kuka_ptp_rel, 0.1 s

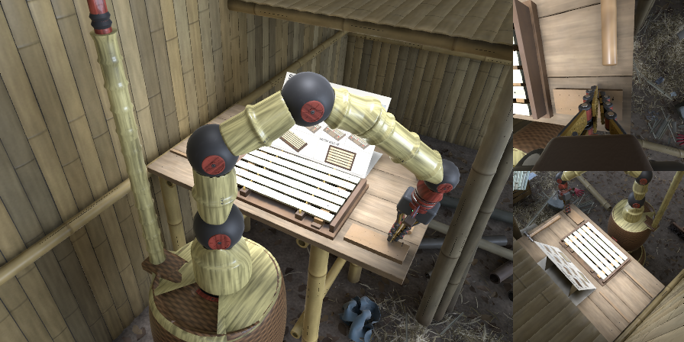R joints 51 1 50 79 16 59 -60, 403 -362 826, 10 25 -96, 0 -97 -25, 2. Torso joints 60. Base. Camera -522 -485 1713, 66 44 -61, 54 -84 -2

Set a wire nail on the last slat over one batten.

PTP_REL {A1 0.00, A2 -0.33, A3 -0.49, A4 0.01, A5 -0.12, A6 0.78, A7 0.24}
GRIP(0.3)
